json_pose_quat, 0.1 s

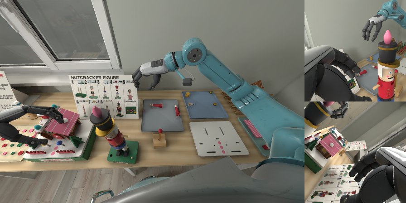R 450 -81 343, 25 27 -93, 25 91 33, 38, tips 15 20 124, 24 73 125, 7 73 125. L 334 238 333, -25 -62 -74, -75 61 -26, 50, tips 15 -14 124, 24 -80 126, 7 -79 125. Base. Head -16 48. Camera 111 -22 623, 64 -18 -74, -28 -96 0
{"right": {"position": [0.450, -0.081, 0.343], "rotation": [0.104, 0.148, 0.971, 0.156], "gripper": 0.038, "thumb": [0.015, 0.020, 0.124], "index": [0.024, 0.073, 0.125], "middle": [0.007, 0.073, 0.125]}, "left": {"position": [0.334, 0.238, 0.333], "rotation": [0.251, 0.363, -0.860, 0.256], "gripper": 0.050, "thumb": [0.015, -0.014, 0.124], "index": [0.024, -0.080, 0.126], "middle": [0.007, -0.079, 0.125]}, "base": [0.000, 0.000, 0.000], "head": [-0.279, 0.839]}

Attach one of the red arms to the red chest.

{"right": {"position": [0.473, -0.106, 0.307], "rotation": [0.079, 0.265, 0.948, 0.157], "thumb": [0.015, 0.021, 0.124]}, "left": {"rotation": [0.251, 0.363, -0.860, 0.257]}}
